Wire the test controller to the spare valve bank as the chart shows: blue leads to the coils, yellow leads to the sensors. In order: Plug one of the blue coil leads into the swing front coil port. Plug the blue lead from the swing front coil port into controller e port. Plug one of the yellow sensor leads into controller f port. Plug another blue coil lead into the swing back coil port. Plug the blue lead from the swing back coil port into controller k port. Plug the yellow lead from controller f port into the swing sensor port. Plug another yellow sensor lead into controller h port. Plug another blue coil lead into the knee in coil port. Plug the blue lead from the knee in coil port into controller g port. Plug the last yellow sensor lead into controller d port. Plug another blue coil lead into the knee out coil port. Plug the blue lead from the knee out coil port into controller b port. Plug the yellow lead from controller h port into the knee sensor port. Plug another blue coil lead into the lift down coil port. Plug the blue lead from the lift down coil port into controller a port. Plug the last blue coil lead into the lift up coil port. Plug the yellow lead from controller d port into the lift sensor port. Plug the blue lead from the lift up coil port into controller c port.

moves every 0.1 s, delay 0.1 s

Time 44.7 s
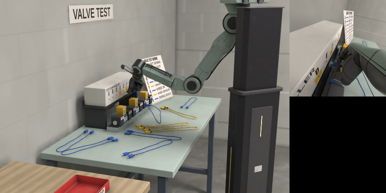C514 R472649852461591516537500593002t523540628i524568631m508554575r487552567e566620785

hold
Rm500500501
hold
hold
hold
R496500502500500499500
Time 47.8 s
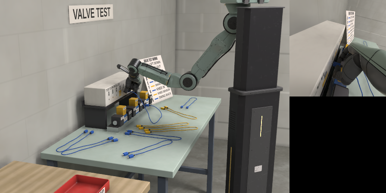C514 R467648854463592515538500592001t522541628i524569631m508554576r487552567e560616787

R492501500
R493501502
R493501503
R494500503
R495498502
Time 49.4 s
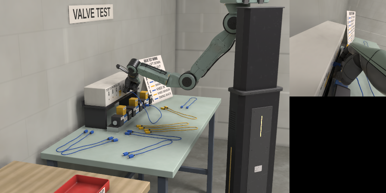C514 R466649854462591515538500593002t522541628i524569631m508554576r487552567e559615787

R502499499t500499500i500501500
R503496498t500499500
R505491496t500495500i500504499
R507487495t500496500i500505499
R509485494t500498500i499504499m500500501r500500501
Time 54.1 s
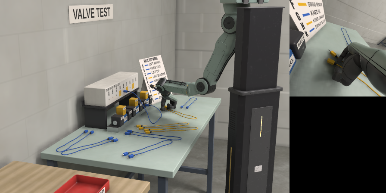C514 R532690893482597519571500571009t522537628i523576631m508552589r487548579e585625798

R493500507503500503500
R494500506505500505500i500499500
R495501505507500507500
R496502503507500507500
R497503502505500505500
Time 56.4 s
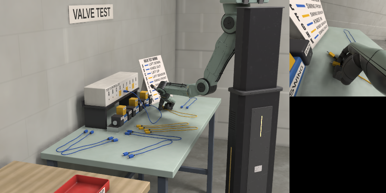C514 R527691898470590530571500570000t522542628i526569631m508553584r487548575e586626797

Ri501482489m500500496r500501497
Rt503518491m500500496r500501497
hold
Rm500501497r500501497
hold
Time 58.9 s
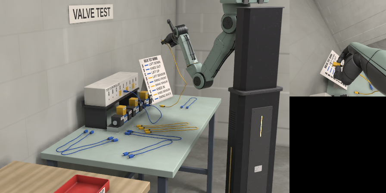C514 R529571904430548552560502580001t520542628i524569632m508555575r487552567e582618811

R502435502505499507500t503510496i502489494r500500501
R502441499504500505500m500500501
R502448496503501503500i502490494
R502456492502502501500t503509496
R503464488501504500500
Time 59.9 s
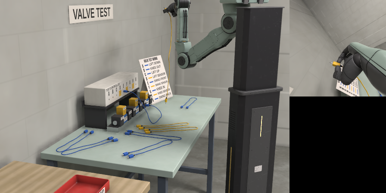C514 R533522896432535564567498574001t521542629i524569632m508554575r487552567e559592828

R508500468501511496500t503516492i503484490
R508501464501512495500t503518491i504483489
R508501461502513494500t503519490i501481488
R508500461501514494500
R508500462501514494500t505519490
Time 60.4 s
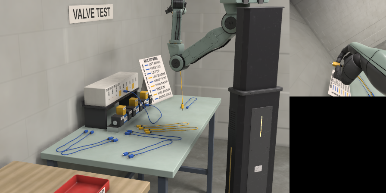C514 R538522877449538578581490558000t520542628i525569632m508554575r487552567e547593811

R508501466501513494500
R509502470500512495500
R511504476500511496500
R513508482500509496500
R517514490499508496500
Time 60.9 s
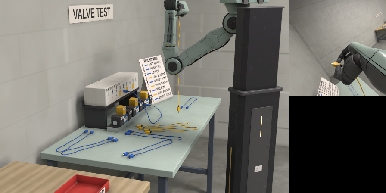C514 R544522859472540587591481538000t520542628i525569632m508554575r487552567e540595794

R522519496499507496500
R527526503500507496500
R529532509500507495500t505515492i502484490
R531539514499507494500t505511495i502488493m500500499r500501499
R533544518499508493500r500500499
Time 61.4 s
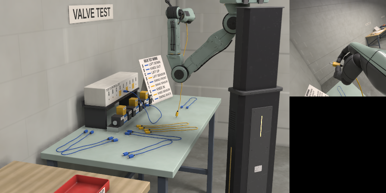C514 R557535858487542590593474525000t521542628i529569632m508554575r487552567e551607792

R535546521499509492500t503510495i495490494
R538547522499509492500t503512494i499488493m500500501r500500501
R536551522499508493500t503515492i501485491
R531555520499507494500t503517491i502484490
R515559515498503497500t504519490i503482489
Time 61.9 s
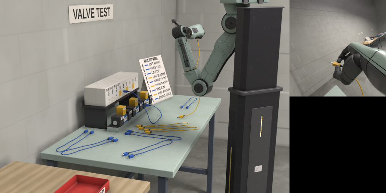C514 R578561870507544590592462512001t522542629i525569632m508554575r487552567e582627790

R495562510497499500500t504520489i503482488r500499500
R473557503494494503500t504519490i502481488
R456547498491489506500
R447538494488485507500
R444532493486484506500
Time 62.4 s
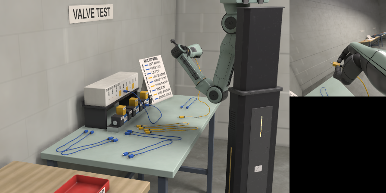C514 R571593874501551586591465520001t521542629i524569632m508554576r487552567e599633779

R442530493486483506500
R442530494486483505500
R443531494485483504500
R443533495484482503500
R444534495484482502500
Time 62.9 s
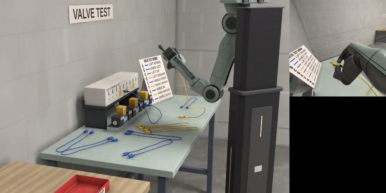C514 R539612870472569566583483553001t521542629i524569632m508554576r487552567e593631780

R445535494485482501500
R445534494485481500500
R446534493484480499500
R446533493484480498500
R445532494485480497500
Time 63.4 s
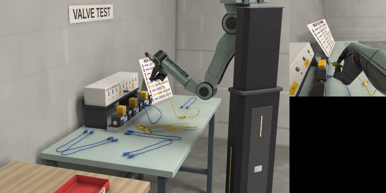C514 R508633865455584531560503580001t521542629i524569632m508554576r487552567e584628785

R448526498489483497500
R453520501492487498500
R464513502495492499500
R476506504498496500500
R488501503
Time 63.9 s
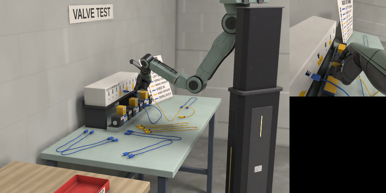C514 R482648863456590502538517591001t521542629i524569632m508554576r487552567e570620793

R496498502500499501500
Rt504519490i504482489
Rt503515492i503486491m500500499r500501499
Rt503510495i502490494
hold
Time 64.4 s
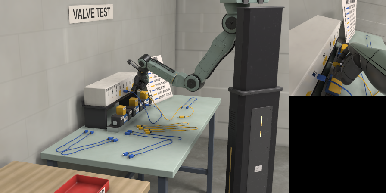C514 R478649864456590501537517591001t521542629i524569632m508554575r487552567e568619794

Rt503509496
Rm500500501r500499501
hold
R496500501500501500500
R491499503500502500500
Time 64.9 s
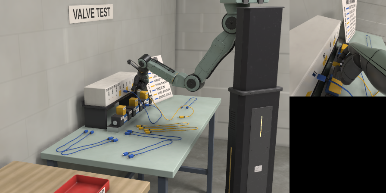C514 R478649864455590501537517591001t521541629i524569632m508554575r487552567e568619794

R490499504
R492499503
R494500502
R494499503
R496499502
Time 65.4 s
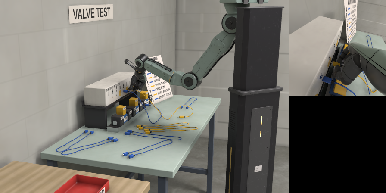C514 R474648866456590502538517591001t522541629i524569632m508554576r487552567e564616795

Rt502512495i502489494
R498500500t503514494i503487493
Rt503515492i503485491
Rt503517491i503484490
Rt503518490i503482489
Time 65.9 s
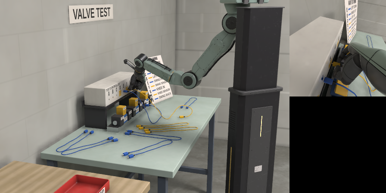C514 R473648866455590502538517591001t521542628i525569632m508554576r487552567e563615796

Rt504519489i504481488
hold
Rt504519490
R499500500500500500500
R499501500
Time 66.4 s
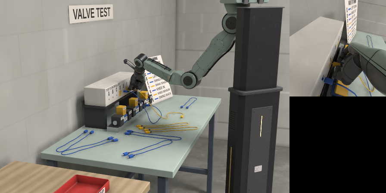C514 R473648866455589502539517591001t520542628i524570632m508554576r487552567e563615796

R499501500500501501500
R497501499501503502500
R495501499501504502500
R493500500
R492500500
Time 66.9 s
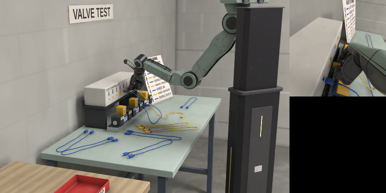C514 R472648866453588504542518589001t520542628i524570632m508554576r487552567e563615795

R491498500
R490497499
R490499499
R491502500
R492502502
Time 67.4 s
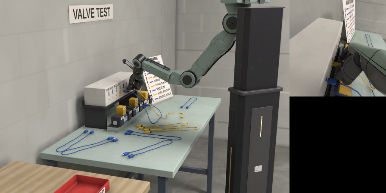C514 R471648866454588505543518589000t519543628i524570632m508554576r487552567e561614796

R495501502
R496498502
R495497502
R493497500
hold
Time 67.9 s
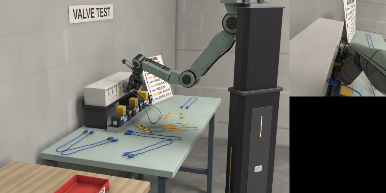C514 R470648867454588504542518589000t519543628i524570632m508554576r487552567e561614796

R492498500
R492499500
R492499500
hold
hold
R497500500t504510495i502488494
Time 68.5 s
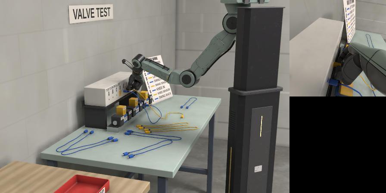C514 R470648867454588505543518589000t518543628i524570632m508554576r487552567e561613796

R501500500t500501500i500499500
R502500500t500499500i500501500
hold
R502499499t500499500i500501500
R504496498t500499500
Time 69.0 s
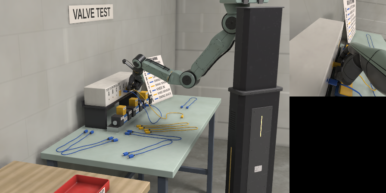C514 R470648867453588505542518589003t519541628i524571632m508554576r487552567e562614796

R506491498t500495500i500504499
R507486497t501495500i499506498m500499506r500498505
R509485496t503497500i500504498m500498509r500499506
R511486495t503500500i500501499m500498509r500499506
R511490496i500499500m500500507r500499506
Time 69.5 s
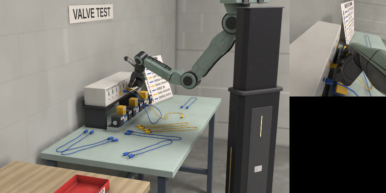C514 R474643865453588505542518589010t520536628i523577631m508553581r487550572e563616795

R508494497m500500505r500499506
R504497499i500499500r500499504
Rr500499502
hold
hold
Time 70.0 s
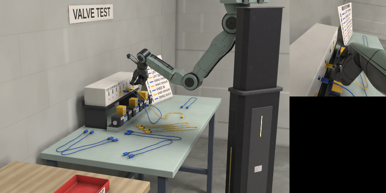C514 R477639864453588505542518589008t522537628i524576631m508552589r487548579e565617794

hold
R507495500500499500500
R515491502501497499500
R528498510501491498500
R539507518501485498500
R544517525502481497500
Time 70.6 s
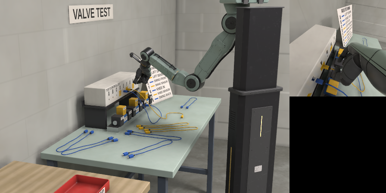C514 R484638866455589502536516592008t522537628i524576631m508552589r487548579e570620795

R545523528502479497500
R544526528502479498500
R543526528503479498500
R544526528504479498500
R545525528504480498500
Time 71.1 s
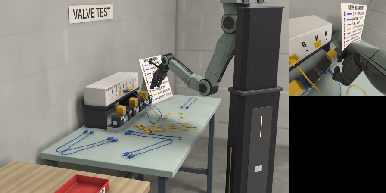C514 R509650880461591489498511599008t522537628i524576631m508552589r487548579e590627796

R545523528503480499500
R545521527503480499500
R544519527504480499500
R544518527503480499500
R546517528503480499500
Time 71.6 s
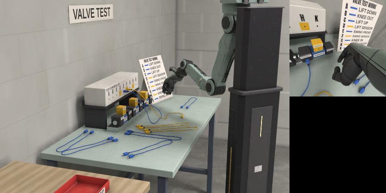C514 R534663895470593481460506591008t522537628i524576631m508552589r487548579e601627803

R547517529503480499500
R544516527503481500500
R540516525503482500500
R535518521503484499500
R529520516503486499500
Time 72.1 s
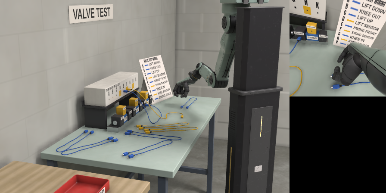C514 R559672909478594475429502570008t522537628i524576631m508552589r487548579e609620820

R519519509502490500500
R508516503501495500500
R502511499501498499500
hold
hold
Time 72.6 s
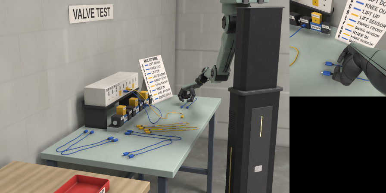C514 R569682914482595474418500557008t522537628i524576631m508552589r487548579e612613830

hold
hold
hold
R497503503501500500500
R494506506502499499500
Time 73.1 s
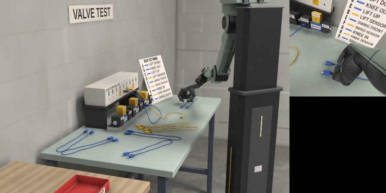C514 R569682914483595475418500558008t522537628i524576631m508552589r487548579e612613830

R493508508502498498500
R494510508502498498500
R495512506502499499500
R497512503
R499510501
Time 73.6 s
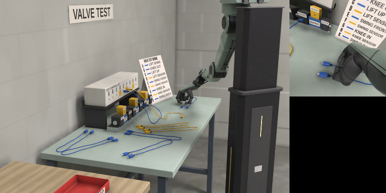C514 R566687917486596477417500555008t522537628i524576631m508552589r487548579e610608836

R499507498501500500500
R498504493
R497502489
R496501488
R495500487499500501500
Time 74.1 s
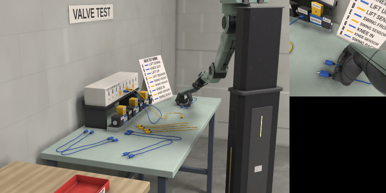C514 R564691915486597478417500555008t522537628i524576631m508552589r487548579e609610833

R495500488498500501500t501500501
R497502490497500501500
R498503493497500502500
R498503496498500502500
R499503497
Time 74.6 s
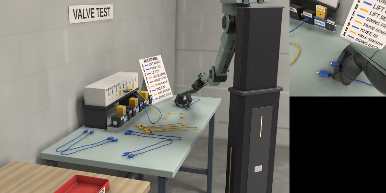C514 R562691909484596475417500556007t522538628i524576631m508552589r487548579e609614829

hold
Rt500498501
hold
hold
Rt500501501i500497500
Rt500503501i501495500
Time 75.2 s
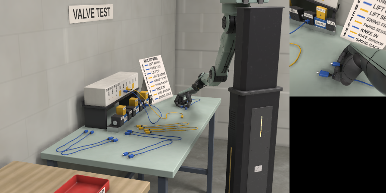C514 R562691909483595475417500555007t522538628i524576630m508552589r487548579e609614829

hold
Rt500503500i501495500
Rt500501499i500497499
Rt501508496i502491495m500500497r500501498
Rt502516492i503484491m500500496r500500496
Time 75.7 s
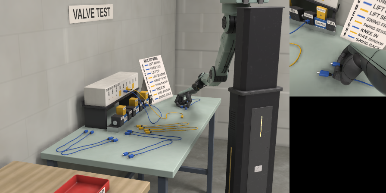C514 R562691909483595475417500556002t523540628i524570630m508552589r487548579e609614829

Rt502518492i503483491m500500496
Ri502483491m500500496r500500497
Ri502483490m500500496r500500497
Rt501518491i502482490m500500496r500500497
Rm500500496r500501497
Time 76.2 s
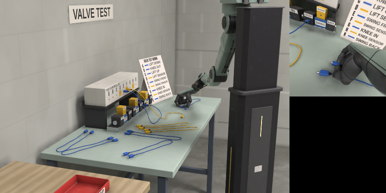C514 R562691909483595475417500555000t524542628i526570631m508552582r487548574e609614829

Rm500500496r500501497
hold
Ri502482489m500501498r500501497
R499498499
R499489500500501500500
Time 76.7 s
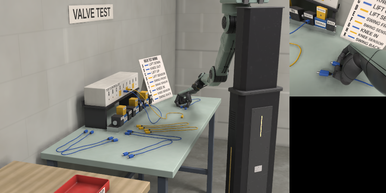C514 R562691909483595475417500556000t523542628i524570631m508553577r487550569e609614829

R496482500500506500500t502517491i504482490m500501499r500502499
R490480498499514500500t502513494i503486493m500501498r500501498
R485482495499519500500i503487493r500501499
R482487495500522500500t502515493i503485491
R478495494500525501500t501517491i502483489
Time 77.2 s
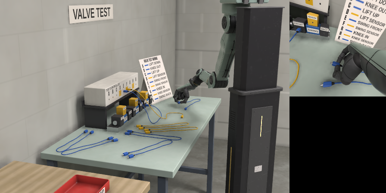C514 R557681908478595479432500573001t523542628i525569631m508554575r487552567e608621818

R476498494500526501500t502519490i503481488m500500501
R475498495500525500500
R475495495500523500500
R475492494501522500500
R476491494501522500500
